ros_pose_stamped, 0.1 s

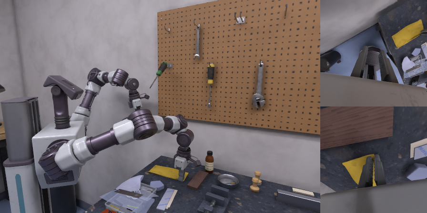R 600 -156 -2, -6 6 -100, -68 -74 0, 7. L 449 151 243, 21 2 -98, 6 -100 0, 30. Camera 285 -972 521, 25 95 -17, 97 -25 -1
right_pose: {position: {x: 0.5996, y: -0.1558, z: -0.0024}, orientation: {x: -0.931, y: 0.362, z: 0.040, w: 0.014}}
right_gripper: {position: 0.0069}
left_pose: {position: {x: 0.4493, y: 0.1515, z: 0.2430}, orientation: {x: -0.994, y: -0.031, z: -0.106, w: 0.004}}
left_gripper: {position: 0.0299}

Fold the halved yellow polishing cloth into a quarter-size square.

right_pose: {position: {x: 0.6011, y: -0.1537, z: -0.0070}, orientation: {x: -0.931, y: 0.362, z: 0.040, w: 0.011}}
right_gripper: {position: 0.0066}
left_pose: {position: {x: 0.4495, y: 0.1514, z: 0.2431}, orientation: {x: -0.994, y: -0.031, z: -0.106, w: 0.004}}
